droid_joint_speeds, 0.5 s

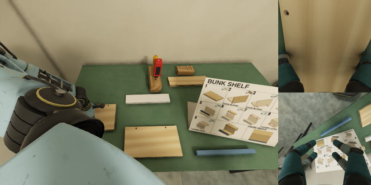R joints 64 79 -50 136 83 -90 -44, 411 -257 316, 33 5 -94, -15 99 0, 41, tips 19 -28 131, 19 28 131, -19 28 131, -19 -28 131. L joints 42 107 -106 120 60 -30 81, 175 464 5, 0 0 -100, -61 -79 0, 112, tips 19 90 116, 19 -91 116, -19 -94 113, -19 88 119. Torso joints 754. Base. Head 42 52. Camera 115 55 666, 45 40 -80, 66 -75 0

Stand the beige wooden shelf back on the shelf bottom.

[0.01, -0.05, -0.01, -0.02, -0.02, -0.03, 0.01, 0.63, 0.000, 0.000, 0.000, 0.000, 0.000, 0.000, 0.000, 0.000, 0.000, 0.000, 0.000, 0.000, 0.00, -0.02, 0.01, -0.03, 0.04, 0.00, -0.03, 0.00, 0.000, 0.000, 0.000, 0.000, 0.000, 0.000, 0.000, 0.000, 0.000, 0.000, 0.000, 0.000, 0.000, -0.182, -0.170, -0.003, 0.00, 0.00]
